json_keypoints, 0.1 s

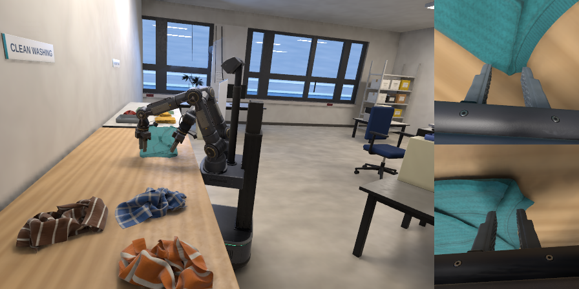R 335 206 845, 43 14 -89, -35 94 -2, 25. L 499 271 853, 7 -9 -99, -79 61 -11, 37. Base. Camera -126 1613 1318, 12 -95 -28, -99 -14 7
{"right": {"points": [283.3, 189.4, 952.1, 342.3, 185.2, 845.3, 326.9, 227.1, 844.5]}, "left": {"points": [491.1, 281.8, 971.8, 476.9, 288.6, 849.4, 521.9, 253.8, 855.7]}, "base": [0.0, 0.0, 0.000]}

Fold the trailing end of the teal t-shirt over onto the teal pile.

{"right": {"points": [286.7, 190.6, 954.8, 345.8, 186.3, 847.9, 329.7, 230.0, 847.4]}, "left": {"points": [492.5, 287.2, 973.1, 472.4, 288.6, 850.8, 526.2, 258.0, 857.4]}, "base": [0.0, 0.2, 0.000]}
